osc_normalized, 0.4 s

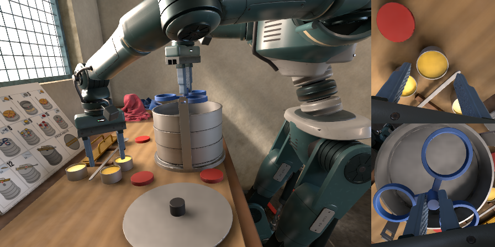R 367 39 226, 0 0 -100, 52 85 0, 17. L 575 175 78, 0 0 -100, 87 49 0, 64. Base. Camera 333 678 306, 6 -96 -28, -100 -5 -6

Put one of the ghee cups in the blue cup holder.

[-0.004, 0.014, -0.084, 0.000, 0.000, 0.000, 0.99, -0.004, -0.001, 0.000, 0.000, 0.000, 0.000, -0.17, 0.000, 0.000, 0.000]
